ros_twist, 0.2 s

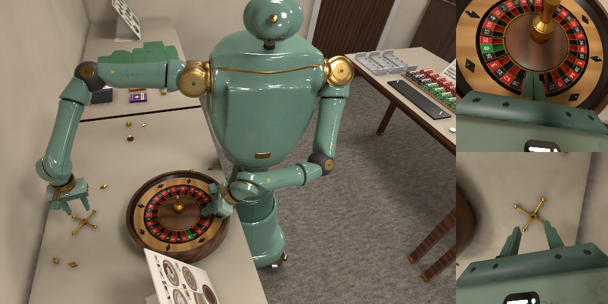R 271 -660 922, 0 0 -100, 23 -97 0, 47. L 306 -229 893, -10 -66 -75, -99 15 -1, 0. Base. Camera 913 -245 1754, -72 11 -68, 12 99 3

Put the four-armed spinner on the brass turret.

right_twist: {linear: {x: 0.000, y: -0.021, z: -0.075}, angular: {x: 0.00, y: 0.00, z: 0.00}}
right_gripper: {position: 0.047}
left_twist: {linear: {x: 0.000, y: 0.000, z: 0.000}, angular: {x: 0.00, y: 0.00, z: 0.00}}
left_gripper: {position: 0.000}
cmd_vel: {linear: {x: 0.000, y: 0.000}, angular: {z: 0.00}}
